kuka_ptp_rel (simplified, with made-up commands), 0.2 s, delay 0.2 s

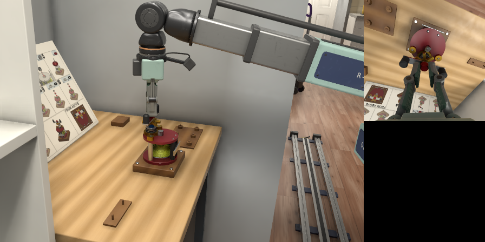R joints 1 101 107 107 0 -101 165, 710 -16 153, 0 0 -100, -24 97 0, 17. Torso joints 620. Base. Camera 557 847 466, 8 -93 -36, -99 -10 4

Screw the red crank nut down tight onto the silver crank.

PTP_REL {A1 0.03, A2 -0.01, A3 0.3, A4 0.3, A5 0.04, A6 -0.09, A7 -12.16}
GRIP(32.0)
